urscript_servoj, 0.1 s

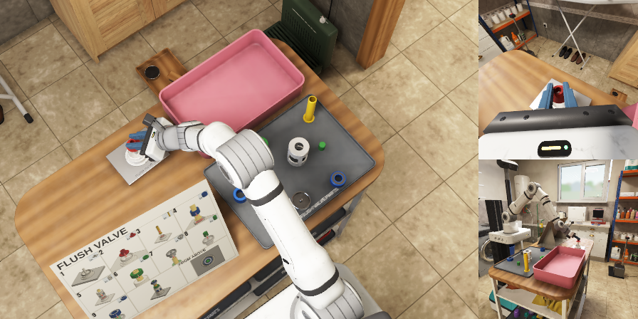R joints -1 47 101 113 35 37, 746 134 115, 62 54 -57, 65 -76 -1, 19. Torso joints 580. Base. Camera 3 266 1654, 32 -21 -93, -58 -81 -2
servoj([-0.0244, 0.8193, 1.7577, 1.9793, 0.6068, 0.6494])
rq_move(212)
set_torso([0.580])
set_base([0.000, 0.000, 0.0000])

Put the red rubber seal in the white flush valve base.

servoj([-0.0271, 0.8376, 1.7549, 2.0032, 0.6120, 0.6240])
rq_move(254)
set_base([0.000, 0.000, 0.0005])
